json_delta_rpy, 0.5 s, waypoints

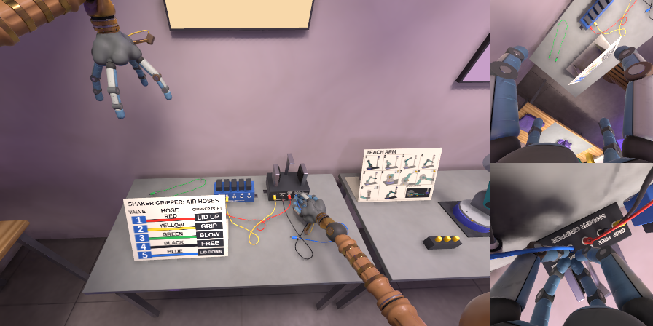R 767 -319 68, 89 27 -36, 25 36 90, 10, tips 0 -20 177, 16 7 176, -1 10 173, -11 -5 173. L 765 335 657, 0 0 -100, 0 -100 0, 195, tips 0 110 179, 110 0 179, 0 -110 179, -110 0 179. Base. Camera 120 -3 964, 72 -3 -70, -4 -100 0

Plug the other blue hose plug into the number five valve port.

{"right": {"position": {"x": -23.5, "y": -18.5, "z": 34.4}, "rotation": {"roll": 0.1, "pitch": 0.0, "yaw": 0.0}, "grip": 0.11, "thumb": {"thumb_x": 0.0, "thumb_y": -2.0, "thumb_z": 1.7}, "index": {"index_x": 5.8, "index_y": -7.4, "index_z": 2.2}, "middle": {"middle_x": 0.8, "middle_y": 11.2, "middle_z": 5.5}, "ring": {"ring_x": -11.2, "ring_y": 5.0, "ring_z": 6.1}}, "left": {"position": {"x": -0.3, "y": -0.1, "z": 0.3}, "rotation": {"roll": 0.0, "pitch": -0.1, "yaw": 0.0}}, "base": {"forward": 0.1, "left": 0.0, "turn_left": 0.0}}
